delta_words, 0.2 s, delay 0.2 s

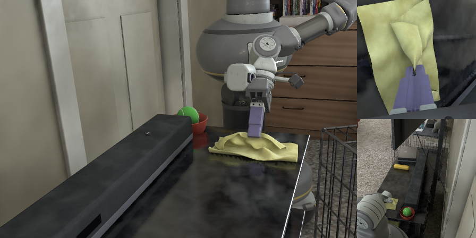R 160 315 794, -23 76 -61, -27 -65 -71, 3. Camera 351, -2 32 95, 100 6 0

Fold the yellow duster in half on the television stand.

R right 0 open 42
